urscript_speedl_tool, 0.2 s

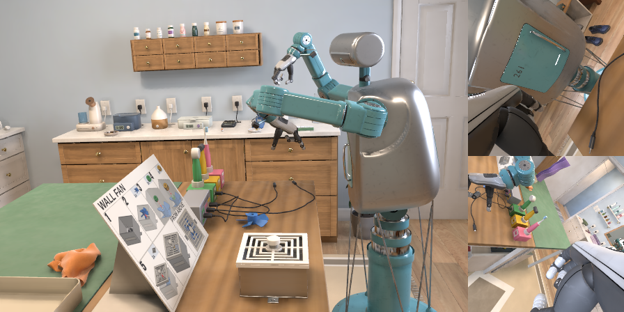R 208 208 2072, -8 99 15, -87 0 -50, 16, tips 17 25 107, 17 69 108, 6 44 74. L 191 417 1740, 8 94 33, -97 1 23, 72, tips 15 12 123, 15 -105 124, 6 -43 74. Base. Camera 580, -1 25 97, 100 5 0

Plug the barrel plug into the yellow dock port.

speedl(in_tool([0.000, 0.000, 0.000, 0.00, 0.00, 0.00]), a=5) # right
rq_move(212) # right
set_thumb([0.000, 0.000, 0.000]) # right
set_index([0.000, 0.000, 0.000]) # right
set_middle([0.000, 0.000, 0.000]) # right
speedl(in_tool([0.008, 0.018, 0.029, -0.02, 0.01, 0.01]), a=5) # left
rq_move(74) # left
set_thumb([0.000, -0.014, 0.005]) # left
set_index([0.000, 0.036, 0.005]) # left
set_middle([0.000, 0.000, 0.000]) # left
set_base([0.000, 0.000, 0.00])
